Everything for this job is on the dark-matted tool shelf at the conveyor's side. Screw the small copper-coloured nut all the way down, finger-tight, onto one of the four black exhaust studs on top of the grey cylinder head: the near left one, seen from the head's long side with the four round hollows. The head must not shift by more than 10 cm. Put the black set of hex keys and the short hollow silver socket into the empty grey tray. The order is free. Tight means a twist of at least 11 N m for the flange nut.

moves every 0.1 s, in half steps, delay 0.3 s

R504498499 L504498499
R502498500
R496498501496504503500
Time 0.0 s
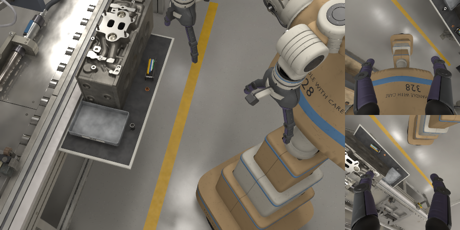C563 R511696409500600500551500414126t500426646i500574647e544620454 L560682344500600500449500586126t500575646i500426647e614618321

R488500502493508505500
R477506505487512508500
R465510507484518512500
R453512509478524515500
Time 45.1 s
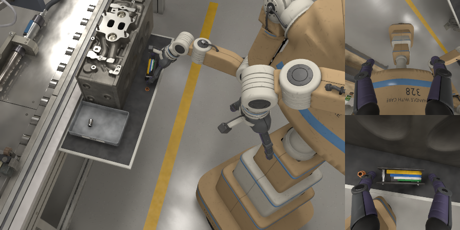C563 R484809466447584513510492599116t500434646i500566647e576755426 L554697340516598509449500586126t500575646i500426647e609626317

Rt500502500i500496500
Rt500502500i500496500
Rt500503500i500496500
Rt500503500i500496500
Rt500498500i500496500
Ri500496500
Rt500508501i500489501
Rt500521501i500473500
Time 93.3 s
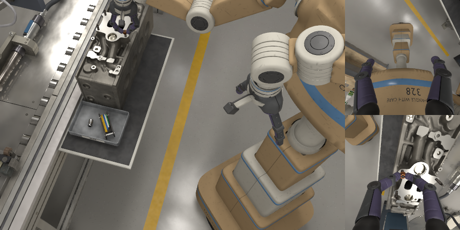C563 R462750462495600501403495525008t500489645i500513646e530709446 L553676340516598509449500586126t500575646i500426647e609604317

R506498499494620503500
R506496499494616503500
R506496499494616501500
R506496499494614501500
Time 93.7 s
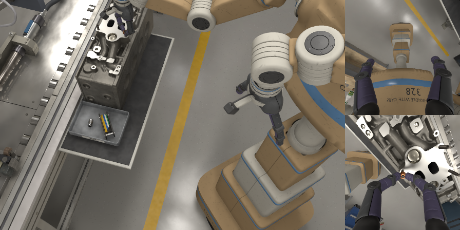C563 R462750463495600501459497591007t500489645i500512646e530708447 L553676340516598509449500586126t500575646i500426647e609604317

R506496499494618501500
R506496499494618501500
R506496499494616501500
R506496499494616501500
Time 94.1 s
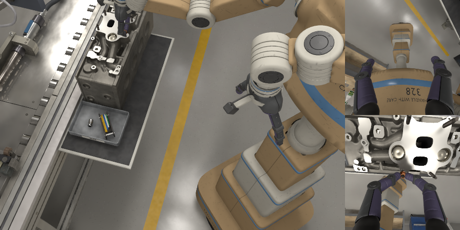C563 R462750463495600501533501594007t500488645i500512646e529707448 L553676340516598509449500586126t500575646i500426647e609604317

R506496499494616501500
R506496497494618501500
R506496497494616501500e482478486
R506496497494616501500
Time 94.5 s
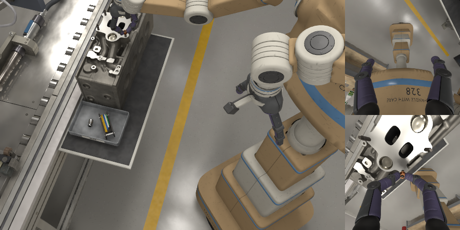C563 R463750464495600501597505524007t500488646i500511645e526702448 L553676340516598509449500586126t500575646i500426647e610604317

R506496499494616501500
R508496499496592501500
R508496497498546500500
Ri500488496
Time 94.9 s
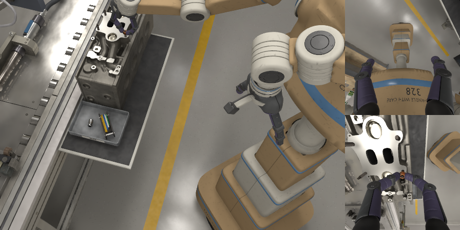C563 R463750463494600501581505441007t500488646i500512645e522697446 L553676340516598509449500586126t500575646i500426647e609604317

hold
hold
Rt500505498i500494498
Rt500501500i500500499
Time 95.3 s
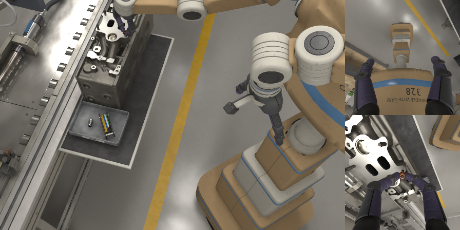C563 R463750463494600501567505426007t500488646i500511645e521695445 L553676340516598509449500586126t500575646i500426647e609604317

Rt500498500i500502500
Rt500496500i500504500
Rt500492499i500508500
Rt500492500i500509501
Ri500506501
Rt500498500
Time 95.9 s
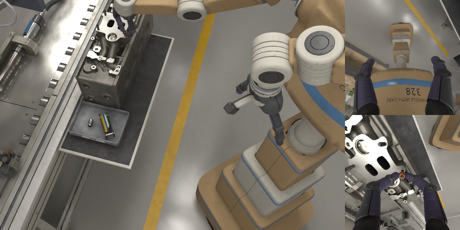C563 R463751463494600501567505426016t500483646i500515645e521696445 L553676340516598509449500586126t500575646i500426647e609604317

R506494499502474500500
R506494499506426499500t500501500
R506494499506392499500
R506496499506382499500
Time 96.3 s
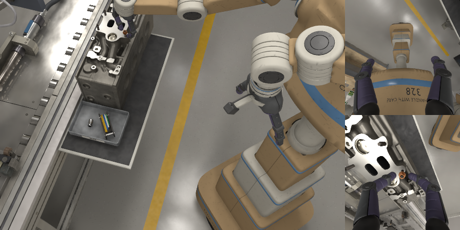C563 R463751463494600501573505432027t500478646i500521646e521696445 L553676340516598509449500586126t500575646i500426647e609604317

R506496499506380499500
R506496499506380499500
R504496499506380499500
R504496497506382499500
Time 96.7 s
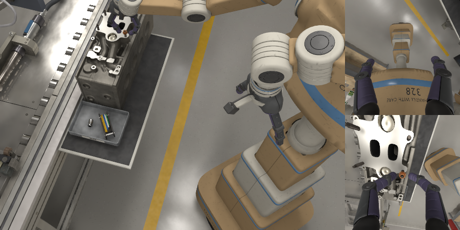C563 R463751463495600501599505510026t500478646i500521646e525702448 L553676340516598509449500586126t500575646i500426647e609604317

R504496497506380499500
R504496499506382499500
R504496499506380499500
R504496499506378499500
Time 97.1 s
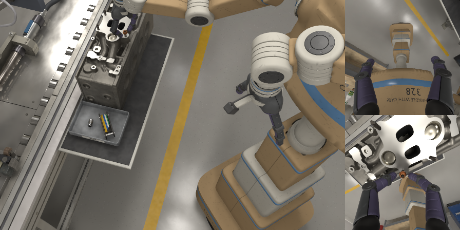C563 R462750463496600502555501584026t500478646i500521646e528706448 L553676340516598509449500586126t500575646i500426647e609604317

R504496499506380499500
R504496499506380499500
R504496499504380499500
R504494499506382499500
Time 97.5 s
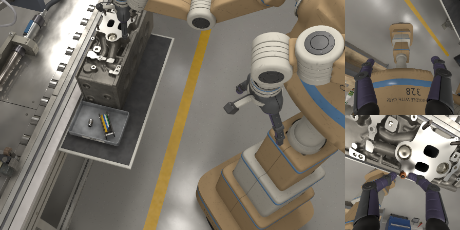C563 R462750463495600502469496595026t500478646i500521646e530708447 L553676340516598509449500586126t500575646i500426647e609604317

R504494497506382499500
R506496497506378497500
R506496497506378497500
R506496499506380499500
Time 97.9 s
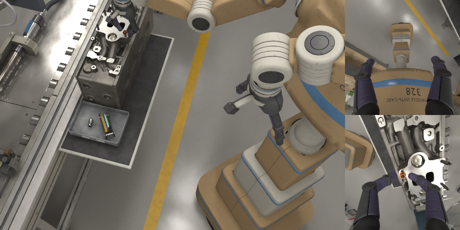C563 R462750462494600502406494535026t500478646i500521646e530709446 L553676340516598509449500586126t500575646i500426647e609604317

R504496499506382499500
R504496501506378499500
R504496501508380499500
R504496499508382497500
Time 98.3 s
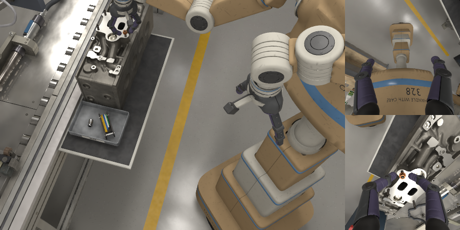C563 R463750462494600501415496448026t500478646i500521646e529708445 L553676340516598509449500586126t500575646i500426647e609604317

R506496499506380497500e480470515
R506494497506378497500
R504494497506378499500
R504496499506382499500
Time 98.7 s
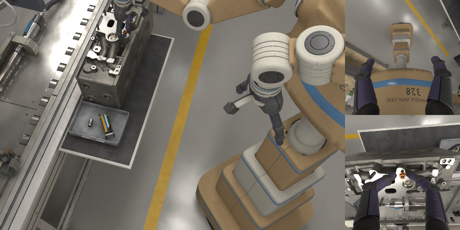C563 R463751463495600502487501401026t500478646i500521646e526704446 L553676340516598509449500586126t500575646i500426647e609604317

R504496499506380499500
R506496499506380497500e489470526
R508494499506380497500e494482517
R506494499506378499500e496486513
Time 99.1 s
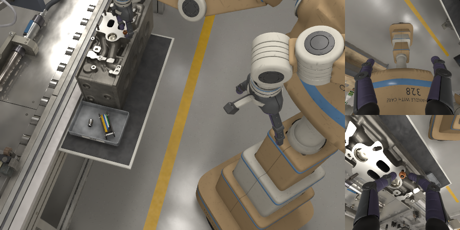C563 R463751463494600501570505429026t500478646i500521646e523698450 L553676340516598509449500586126t500575646i500426647e609604317

R506494499504408499500
R506494499502456500500
hold
hold
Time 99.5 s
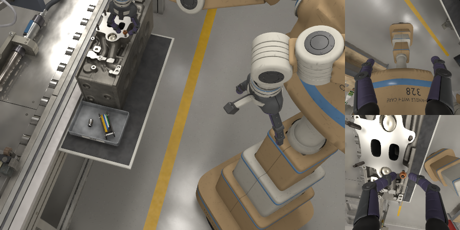C563 R462751464495600501600505504026t500478646i500521646e522694453 L553676340516598509449500586126t500575646i500426647e609604317

Rt500505500i500496500
hold
Ri500496500
Rt500505500i500496500
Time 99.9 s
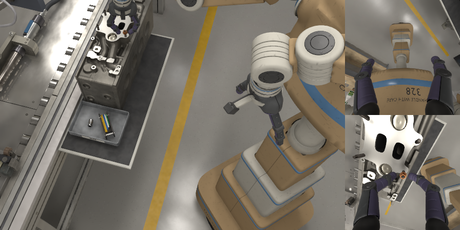C563 R462751464495600501600505508025t500479646i500521646e522694454 L553676340516598509449500586126t500575646i500426647e609604317

Ri500496500
Rt500505500i500496500
Rt500505500i500501500
Rt500501500i500499500
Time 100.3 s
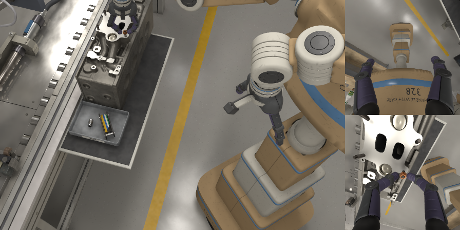C563 R462751464495600501600505508014t500486646i500516647e522694454 L553676340516598509449500586126t500575646i500426647e609604317

Rt500503498i500493497
Rt500507497i500486495
R508496499500508500500t500510496i500482493
R508494497498550500500t500509496i500484494e509526481
R508496497496594503500t500510496e516540468
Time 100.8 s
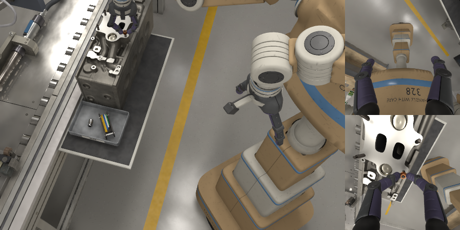C563 R462751464495600501600505508010t500488645i500515646e522694454 L553676340516598509449500586126t500575646i500426647e609604317

R508496497494616503500e516538473
R508496497494622503500
R508496497494622503500t500510495i500487495
R505496495494624503500
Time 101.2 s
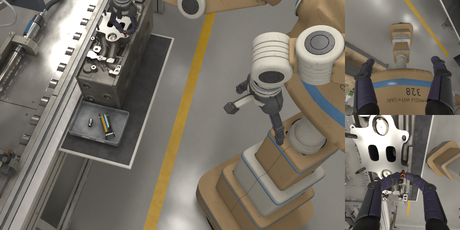C563 R463750463495600501588505453008t500488646i500512646e524700448 L553676340516598509449500586126t500575646i500426647e609604317

R506496497494624501500
R508496497494622501500
R506496497494622503500
R506496497494620503500
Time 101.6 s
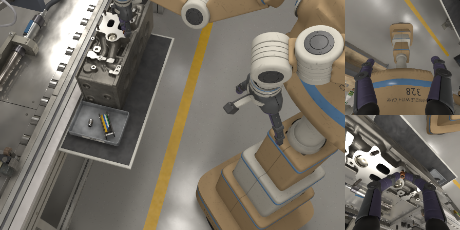C563 R463750463495600501518502402008t500488646i500512646e527705446 L553676340516598509449500586126t500575646i500426647e609604317

R506496497494620503500
R506496497494620503500
R506496499494620501500
R504496499492622501500
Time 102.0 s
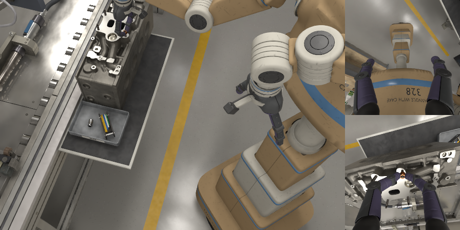C563 R463750462495600502434498425007t500488645i500512646e530708445 L553676340516598509449500586126t500575646i500426647e609604316

R506496497494622503500
R506496497494618503500
R504496499494618503500
R504496499494622501500
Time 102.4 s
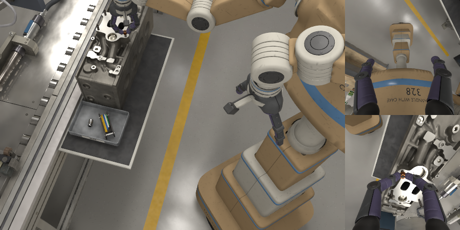C563 R463750462495600502400495506007t500489645i500513646e531709446 L553676340516598509449500586126t500575646i500426647e609604317

R504496499494620501500
R506496499494620503500
R506496499494622503500
R506496499494620501500
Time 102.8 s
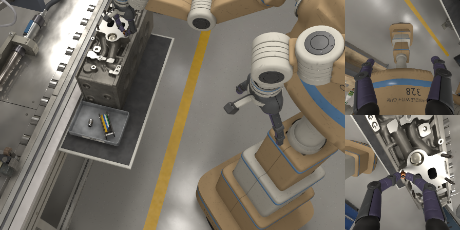C563 R462750463495600502442496581007t500489645i500513646e530707448 L553676340516598509449500586126t500575646i500426647e609604317

R506496499494618501500
R506496499494616503500
R506496499494618503500
R506496499492620501500
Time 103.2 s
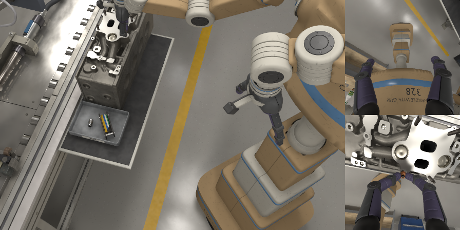C563 R462750463495600501529500596007t500489645i500513646e527705448 L553676340516598509449500586126t500575646i500426647e609604317

R508496499492622501500
R508496499494622501500e480472485
R506496499494618501500e484478484
R506496499494618501500e488484488
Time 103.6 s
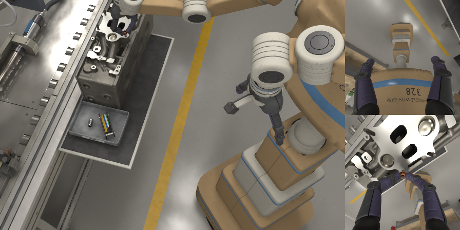C563 R463751464494600501593505537007t500488645i500512646e524700447 L553676340516598509449500586126t500575646i500426647e610604317

R506496499494620501500e486482486
R506496499494614501500
R506496497496570501500
hold
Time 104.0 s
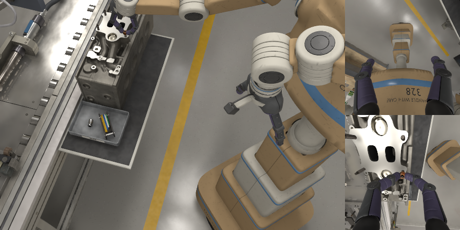C563 R463751463494600501587505451007t500488645i500512645e521696445 L554676340516598509449500586126t500575646i500426647e609604317

hold
hold
Rt500506498i500494498
Rt500501500i500499500
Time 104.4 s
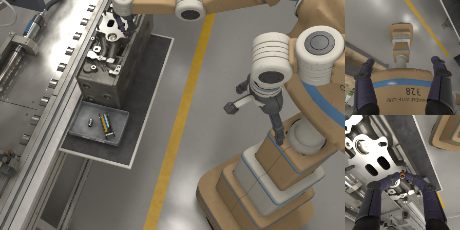C563 R463751463495600501567504426007t500488645i500512645e519693444 L553676340516598509449500586126t500575646i500426647e609604317

Rt500498500i500502500
R508496499t500496500i500504500
Rt500492500i500508500
Rt500491500i500509501
Rt500494500i500506501
Rt500498500
R506494499502474500500
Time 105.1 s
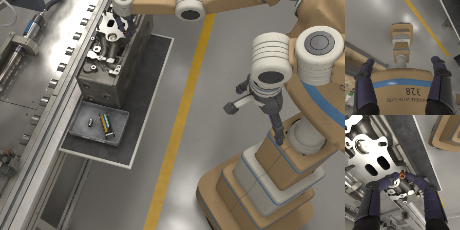C563 R463751463495600501568504427016t500483646i500516646e519694444 L553676340516598509449500586126t500575646i500426647e609604317

R506494499504426499500
R506494497506392499500
R508494499506384499500
R508494499506380499500
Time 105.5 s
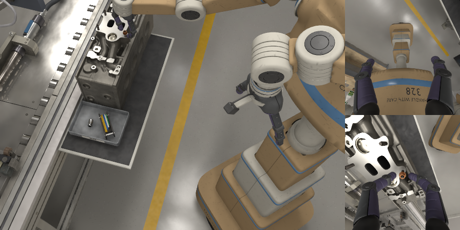C563 R463751463495600501573505432027t500478646i500521647e520694444 L553676340516598509449500586126t500575646i500426647e609604317

R506494499506382499500
R504496497506380499500
R504496497504380499500
R504496499504380499500
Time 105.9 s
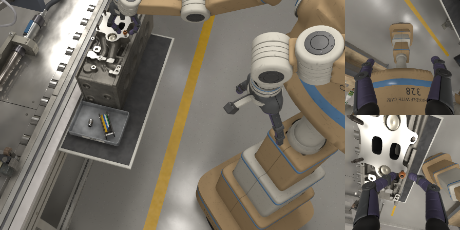C563 R463751463495600501599504509027t500478646i500521647e524700448 L553676340516598509449500586126t500575646i500426647e609604317

R506498499506382501500
R506496499506380501500
R504496499506382499500
R504496499506380499500
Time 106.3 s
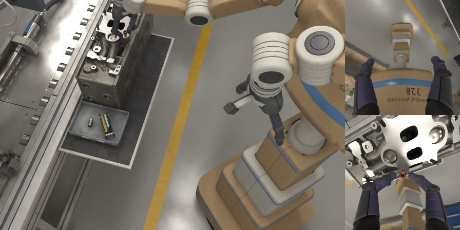C563 R462751463496600501544501590027t500478646i500521647e528706448 L553676340516598509449500586126t500575646i500426647e609604317

R504496499506382499500
R504496499506380499500
R504496497506380497500
R504496499506382499500
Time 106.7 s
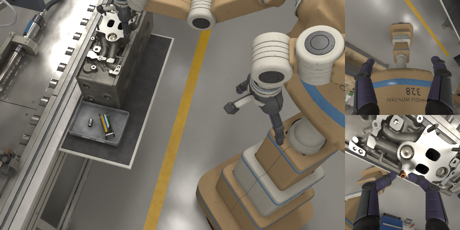C563 R462751463495600502458496591027t500478646i500521647e530709447 L553676340516598509449500586126t500575646i500426647e609604317

R504496499506380499500
R504496499506380499500
R504496497506382499500
R506496499506382497500
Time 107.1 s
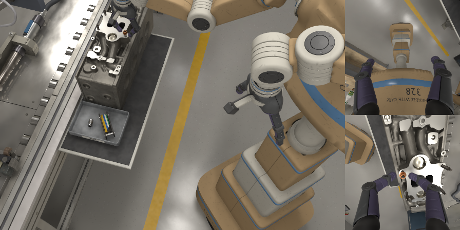C563 R462751463495600502403494523027t500478646i500521647e530709446 L553676340516598509449500586126t500575646i500426647e609604317

R506496499508382497500
R504494499506382499500
R504496499506380499500
R504496499506380499500e481472511
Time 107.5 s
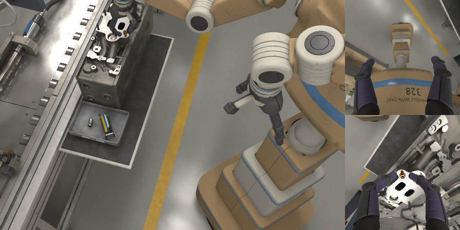C563 R463751462495600501421497438027t500478646i500521647e529708445 L553676340516598509449500586126t500575646i500426647e609604317

R506496499508380497500
R506494499506380499500
R504494499506382499500
R504496499506380497500
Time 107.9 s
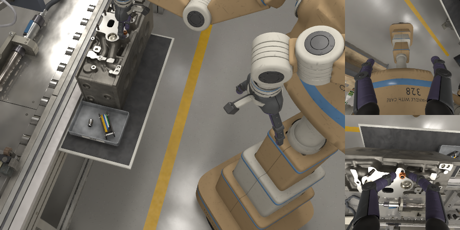C563 R463751463494600501499501400027t500478646i500521647e526704446 L553676340516598509449500586126t500575646i500426647e609604317

R506496499506380497500
R508496499506382499500e494482517
R508496499506380499500e499494508
R508494497504408499500e497492508
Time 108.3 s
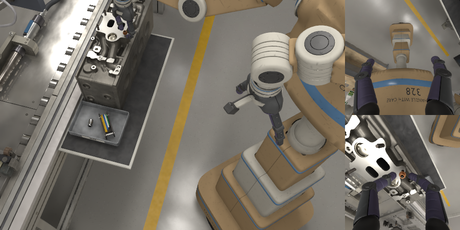C563 R463751463495600501577505437027t500478646i500521647e523697451 L553676340516598509449500586126t500575646i500426647e609604317

R506494497502456500500e497492508
hold
R506494499500500500500
hold
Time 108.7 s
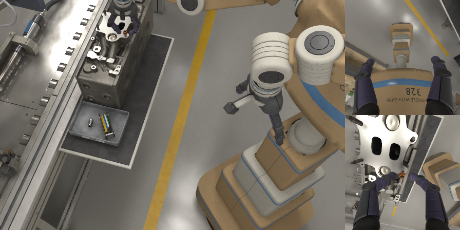C563 R463751463495600501600505506027t500478646i500521647e523696452 L553676340516598509449500586126t500575646i500426647e609604317

R508494499t500504500i500495500
hold
Rt500504500i500495500
Rt500504500i500495500
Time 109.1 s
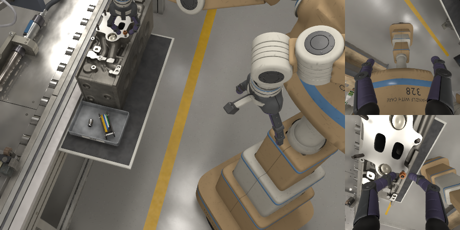C563 R463751464495600501600505508026t500479646i500521647e523696452 L553676340516598509449500586126t500575646i500426647e609604317

Rt500504500i500495500
Rt500504500i500495500
Rt500504500i500495500
Rt500501500i500498499
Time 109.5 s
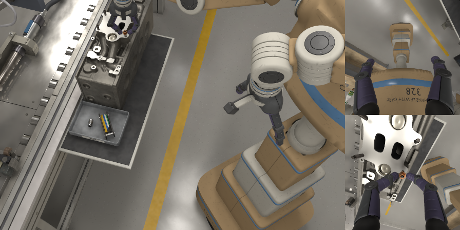C563 R463751464495600501600505508014t500484646i500515647e523696452 L553676340516598509449500586126t500575646i500426647e609604317

Rt500504498i500492496
Rt500508497i500486494
Rt500510495i500483492
Ri500484493
R506496497498526500500t500510496
R506496497496574501500i500486494
R506496497496608503500
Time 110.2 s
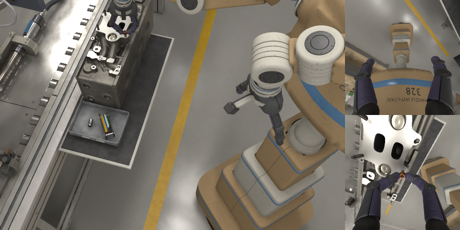C563 R463751464495600501600505508008t500487645i500511646e522696452 L553676340516598509449500586126t500575646i500426647e609604317

R506496497494620503500i500486495
R506496497494620503500
R506496497494620503500
R506496499494618503500
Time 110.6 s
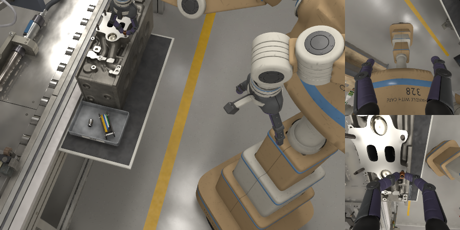C563 R463751463495600501587505452008t500487645i500511645e524701448 L553676340516598509449500586126t500575646i500426647e609604317

R504496499494618501500
R504496499494620501500
R506496499494620503500
R506496499494620503500
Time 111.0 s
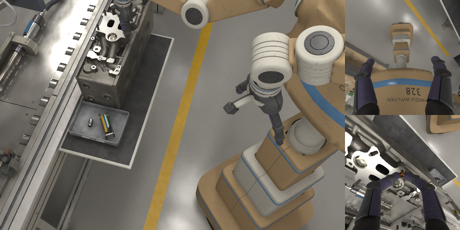C563 R463751463494600501517502401008t500487646i500511646e527706446 L553676340516598509449500586126t500575646i500426647e609604317

R506496499494622501500
R506496499494620501500
R506496499494618501500
R506496499494620503500
